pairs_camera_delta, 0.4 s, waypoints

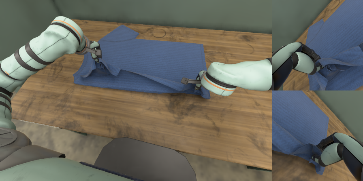R 252 -14 501, 3 54 84, 43 -76 48, 2, tips 11 35 102, 17 48 104, 4 51 104. L -163 -131 519, 3 54 84, -9 84 -54, 0, tips 11 -36 103, 17 -48 105, 3 -47 104. Base. Head 14 52. Camera 513, -4 -48 -88

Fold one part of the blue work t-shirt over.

R: position x=+0 y=-2 z=+7 rotation rx=-7.8 ry=+1.2 rz=+4.2 grip=-2 thumb thumb_x=+3 thumb_y=+10 thumb_z=-4 index index_x=-1 index_y=-7 index_z=-2 middle middle_x=+0 middle_y=-3 middle_z=-1 | L: position x=+3 y=-7 z=+18 rotation rx=-7.0 ry=-1.7 rz=-0.1 thumb thumb_x=+5 thumb_y=-26 thumb_z=-14 index index_x=+0 index_y=+19 index_z=-9 middle middle_x=+1 middle_y=+8 middle_z=-4 | base forward=+0 left=+0 turn_left=+0.0 | head pan=-0.1 tilt=+0.0
